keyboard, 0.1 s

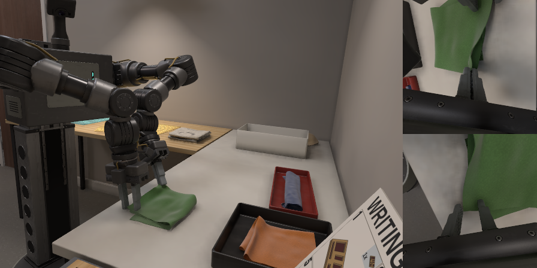R -178 366 687, 13 99 -6, 92 -14 -37, 29. L -107 337 790, 37 80 -47, -55 59 58, 2. Base. Camera 1161, 1 22 98, 100 -5 0

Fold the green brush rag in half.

R> d1 l1 x2 L> x2
